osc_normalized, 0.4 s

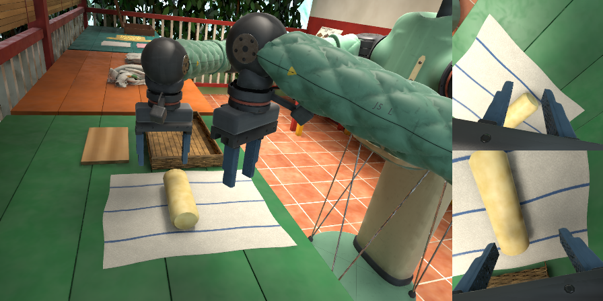R 900 151 901, 0 0 -100, 100 -4 0, 82. L 799 338 964, -1 0 -100, 87 49 0, 40. Camera 986 750 1226, -32 -84 -44, -95 31 11

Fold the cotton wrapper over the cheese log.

[0.200, -0.149, -0.022, 0.000, 0.004, 0.000, -0.39, 0.329, -0.088, -0.156, -0.006, -0.002, -0.382, 0.28]
